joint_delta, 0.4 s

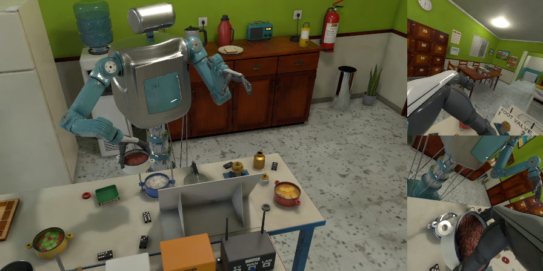R joints 24 51 -9 101 91 -93 -84, 414 -319 247, 25 4 -97, -21 98 -2, 96, tips 16 -17 120, 22 112 119, 5 112 123. L joints 32 16 -18 139 1 -93 87, 504 158 458, 66 -57 -50, -71 -69 -14, 96, tips 15 12 123, 21 -106 124, 4 -106 125. Torso joints 409. Base. Camera 1506 -727 1097, -69 48 -54, 59 81 -2

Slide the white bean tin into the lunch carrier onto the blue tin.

R565436407551501448492500t496527504i498472507m501479502 L500500500500500500500500 B500500500
